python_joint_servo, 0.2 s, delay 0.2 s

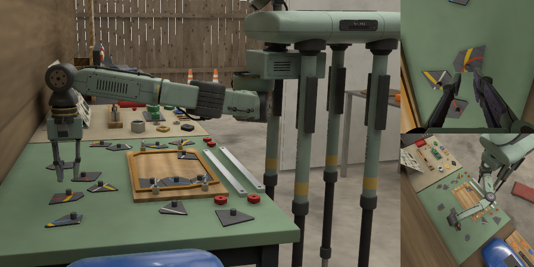R joints -58 101 85 67 -98 -99 80, 800 253 60, 0 0 -100, 100 0 0, 26. Torso joints 617. Base. Camera 691 1445 428, -19 -96 -22, -98 20 0
arm.servo_j([-1.008, 1.755, 1.479, 1.163, -1.704, -1.725, 1.393])
arm.gripper.move(0.026)
torso.move(0.617)
base.move(0.000, 0.000, 0.000)

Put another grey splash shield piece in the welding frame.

arm.servo_j([-1.022, 1.715, 1.518, 1.166, -1.681, -1.674, 1.414])
